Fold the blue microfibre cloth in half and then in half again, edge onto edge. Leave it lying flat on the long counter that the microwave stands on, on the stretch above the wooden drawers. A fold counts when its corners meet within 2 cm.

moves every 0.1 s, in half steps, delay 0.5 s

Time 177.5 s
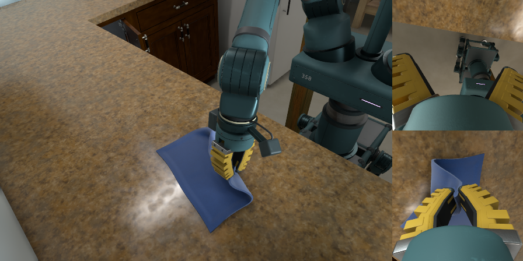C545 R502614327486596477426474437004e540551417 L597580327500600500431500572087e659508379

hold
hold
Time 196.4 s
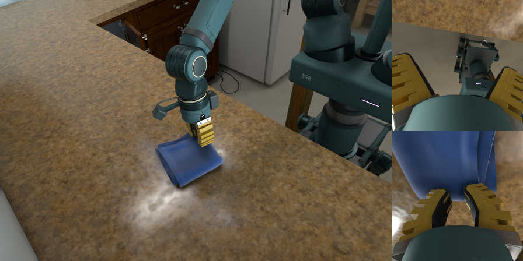C545 R491619370506599488451513586020e533536438 L597580327500600500431500572087e659508379

R541450548509500504500
R535466538509500504500
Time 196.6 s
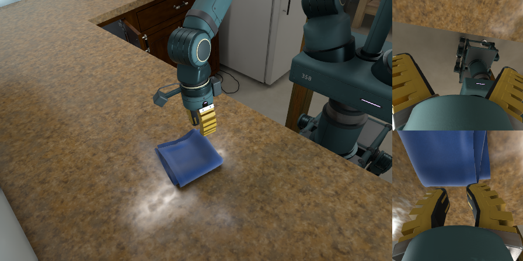C545 R493610373504600491451510587037e537530441 L597580327500600500431500572087e659508379

R520484521
R507494506
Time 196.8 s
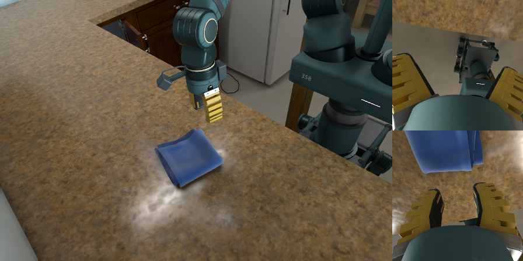C545 R497603377503600494450506587047e541524445 L597580327500600500431500572087e659508379

hold
hold
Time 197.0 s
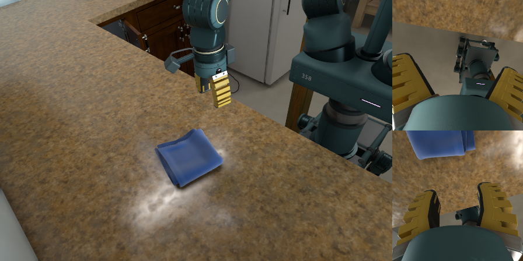C545 R501598381501600497451504587053e545519450 L597579327500600500431500572087e659508379

R481512486500500500479
R460524469500500500460
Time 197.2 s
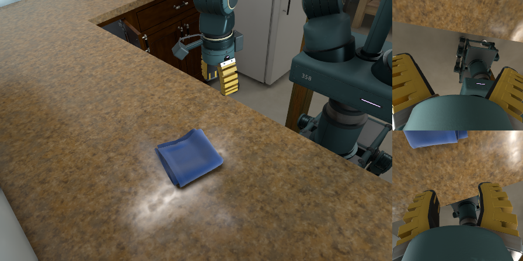C545 R505595385500600499450500587053e547517452 L597579327500600500431500572087e659508379

R442538455500500500460
R435542451500500500460
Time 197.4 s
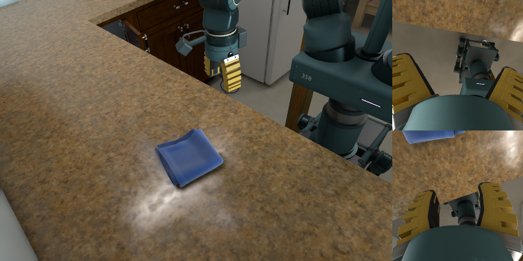C545 R504595385500600500450500587053e547517452 L597580327500600500431500572087e659508379

R432546453500500500475
R432550453
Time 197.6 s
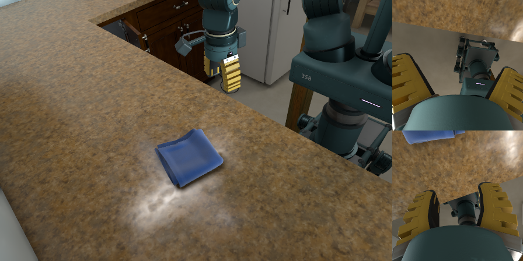C545 R504595385500600500450500587053e546518451 L597579327500600500431500572087e659508379

R432554455
R433556459
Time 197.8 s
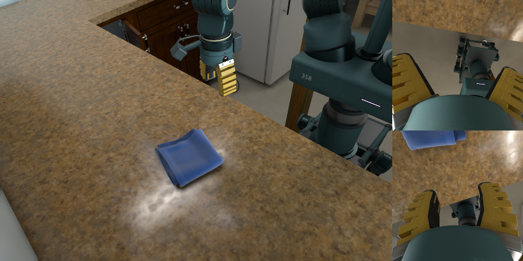C545 R497599380500600500451500587025e543522445 L597580327500600500431500572087e659508379

R434562466
R437564470
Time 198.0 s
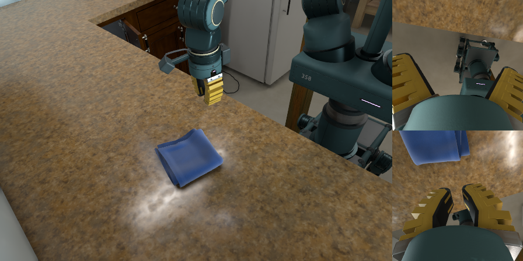C545 R492602376500600500451500587015e538530439 L597580327500600500431500572087e659508379

R449558479
R462548488
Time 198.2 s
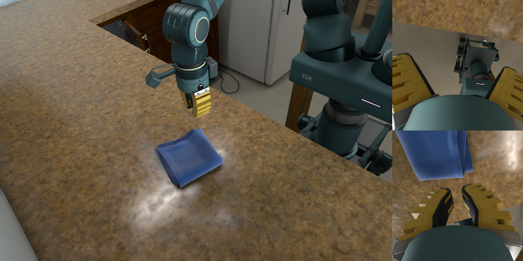C545 R483609370501600500450500587000e534538433 L597580327500600500431500572087e659508379

R473536494
R478528499
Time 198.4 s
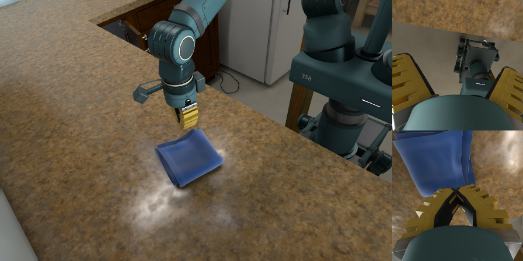C545 R478614367501600500450500587000e530549428 L597580327500600500431500572087e659508379

R479522502497500503500
R484518501495500505500
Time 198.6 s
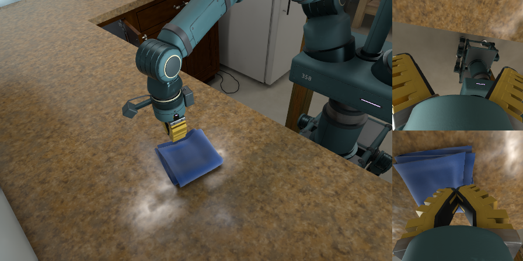C545 R471620364501600500451500587000e527560425 L597580327500600500431500572087e659508379

R490510500
hold
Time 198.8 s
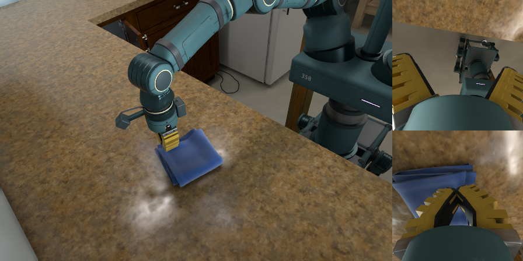C545 R468625363500600500450500587000e526566423 L597580327500600500431500572087e659508379

hold
hold
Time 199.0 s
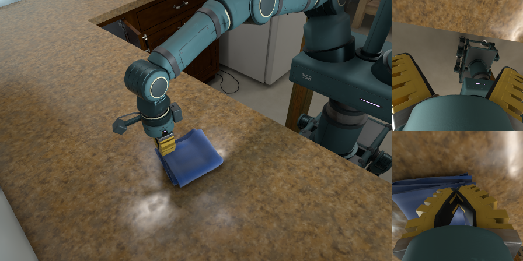C545 R465628363500600500451500587000e525569423 L597580327500600500431500572087e659508379

R500504500
R500506500
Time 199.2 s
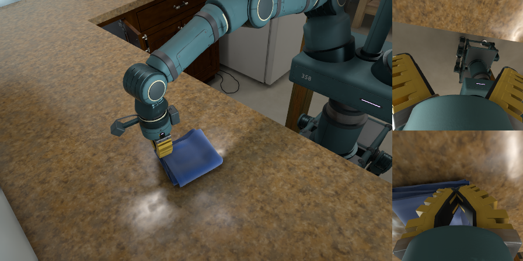C545 R464629363498600498450501587000e524570423 L597579327500600500431500572087e659508379

hold
hold
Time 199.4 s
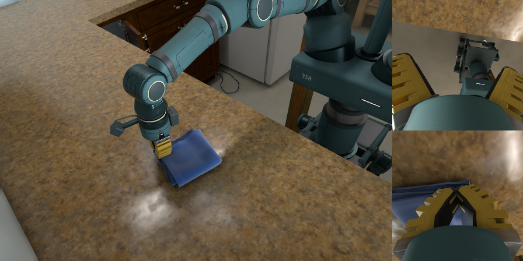C545 R464630363498600498450501587000e524570423 L597580327500600500431500572087e659508379

hold
R502476502
R507446508502500498512
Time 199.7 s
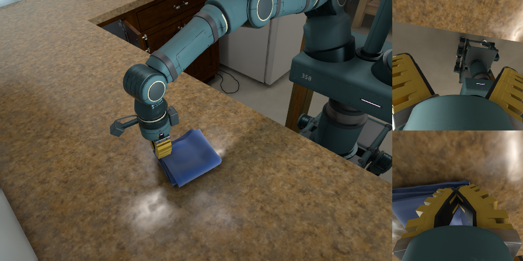C545 R464630363498600498451501587000e524570423 L597580327500600500431500572087e659508379

R519420518
R533412529500500500533
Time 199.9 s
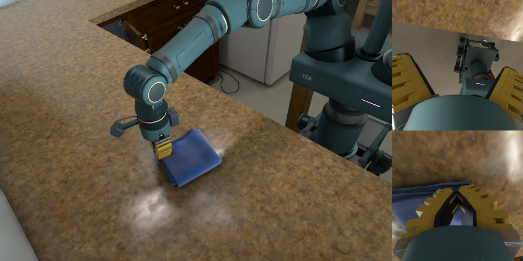C545 R464630363498600498451501587000e524570423 L597580327500600500431500572087e659508379

R547412541500500500500
R558422553502500498540
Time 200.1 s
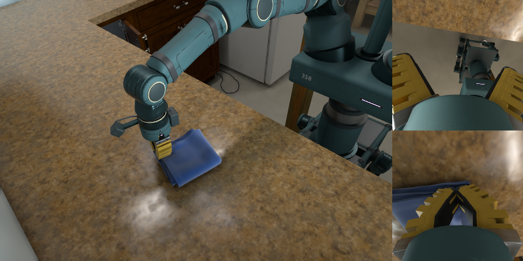C545 R464627364498600498451501587000e524569423 L597580326500600500431500572087e659508379

R565436561502500498533
R568444564500500498533
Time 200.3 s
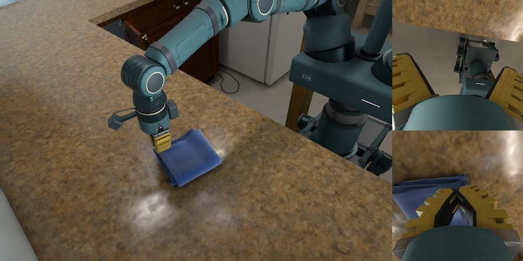C545 R465621365499600499451500587000e525562425 L597580327500600500431500572087e659508379

R574454567
R573460569502500498516
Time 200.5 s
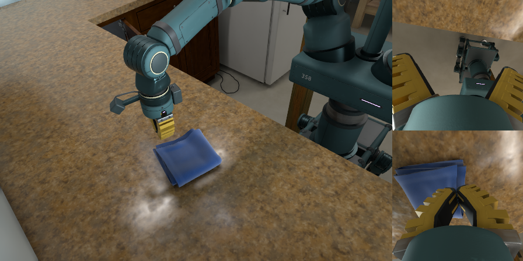C545 R470611369498600498451501587021e528549430 L597580327500600500431500572087e659508379

R563470558
R548480545503500497500
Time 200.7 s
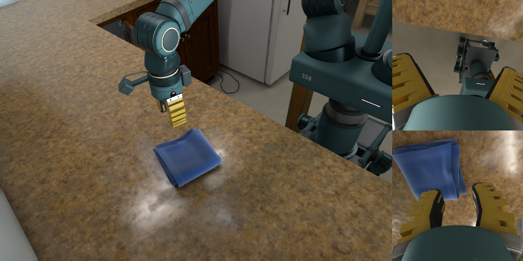C545 R478603377498600499451500587061e533537437 L597580326500600500431500572087e659508379

R527490526
hold
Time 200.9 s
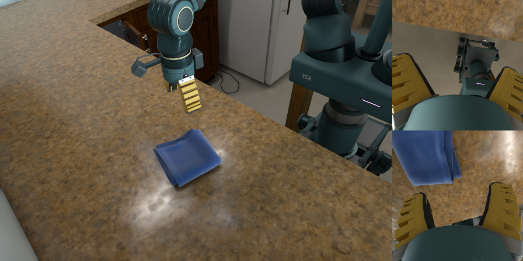C545 R486598384499600499451501587080e537527445 L597580327500600500431500572087e659508379

hold
hold
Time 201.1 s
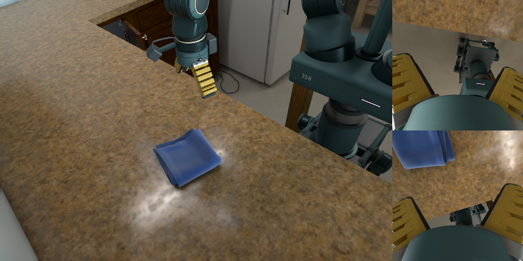C545 R492596389499600499450500587087e542520452 L597579327500600500431500572087e659508379

R500500500500500500500
hold
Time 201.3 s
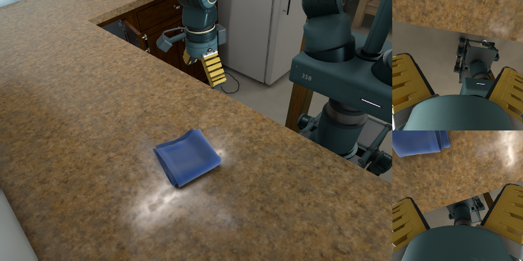C545 R495594392500600500450500587087e544518455 L597579327500600500431500572087e659508379

hold
hold
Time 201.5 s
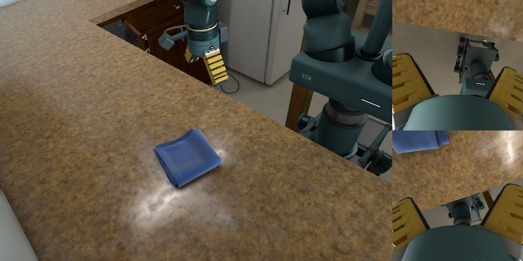C545 R495595392500600500450500587087e544518455 L597580327500600500431500572087e659508379

hold
hold
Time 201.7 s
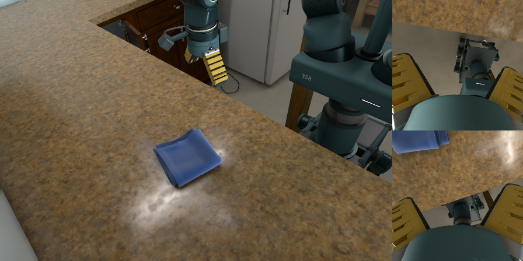C545 R495595392500600500450500587087e544518455 L597580327500600500431500572087e659508379

hold
hold
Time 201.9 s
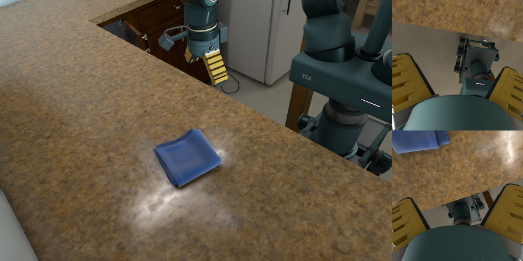C545 R495595392500600500450500587087e544518455 L597580327500600500431500572087e659508379

hold
hold
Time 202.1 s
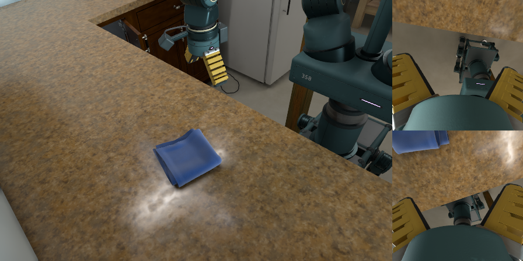C545 R495595392500600500450500587087e544518455 L597580327500600500431500572087e659508379

hold
hold
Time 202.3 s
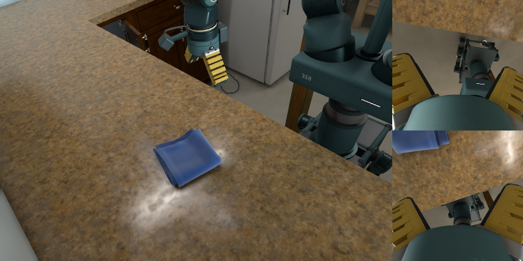C545 R495595392500600500450500587087e544518455 L597580327500600500431500572087e659508379

done
